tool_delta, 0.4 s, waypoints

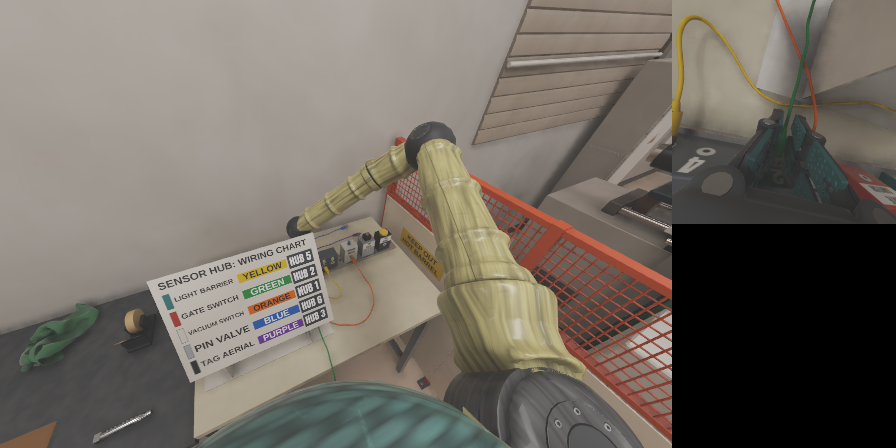R -142 751 534, -4 96 -26, -90 -15 -41, 14. Base. Camera 1677, 0 65 76, 100 0 0

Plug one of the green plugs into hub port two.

R499499500500500500487 B500500500
